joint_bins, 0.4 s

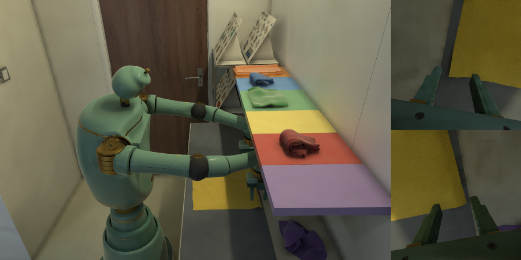R joints 96 12 -102 45 126 -94 -29, 641 -150 899, 0 0 -100, 100 0 0, 45. L joints 88 7 -81 42 110 -105 -22, 638 114 897, 0 0 -100, -100 0 0, 45. Torso joints 301. Base. Camera 418 -1098 1767, -4 87 -49, 100 2 -3

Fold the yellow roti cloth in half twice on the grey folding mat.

116 115 131 98 128 126 113 92 123 113 130 96 123 135 108 92 128 128 128 128
